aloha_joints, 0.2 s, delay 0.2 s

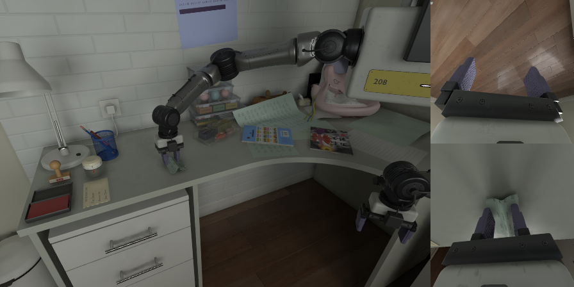R joints 6 80 -29 71 87 -65 -67, 355 -708 770, 1 0 -100, -78 62 0, 34. L joints 42 16 -76 103 44 -97 78, 379 -7 732, 0 0 -100, 0 100 0, 94. Torso joints 300. Camera 978 -250 1263, -80 -35 -49, -40 92 0
[0.726, 0.277, -1.327, 1.793, 0.774, -1.692, 1.361, 1.00, 0.108, 1.388, -0.498, 1.237, 1.521, -1.142, -1.164, 0.37, 0.300]

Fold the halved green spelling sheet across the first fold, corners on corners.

[0.726, 0.277, -1.328, 1.792, 0.774, -1.692, 1.361, 1.00, 0.102, 1.409, -0.493, 1.254, 1.535, -1.146, -1.158, 0.37, 0.300]
